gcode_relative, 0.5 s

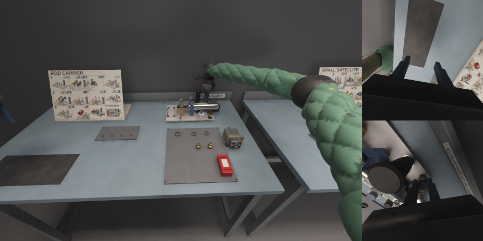R 998 -172 59, 0 0 -100, 93 -38 0, 24. L 527 638 215, 0 0 -100, 100 6 0, 62. Base. Head 0 38. Camera 148 4 540, 79 0 -62, 0 -100 0

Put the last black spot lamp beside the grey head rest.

T1 G91 G1 X0.6 Y0.2 Z-9.9 A0.0 B0.0 C0.0 S0.0
T2 G91 G1 X-0.5 Y0.0 Z0.3
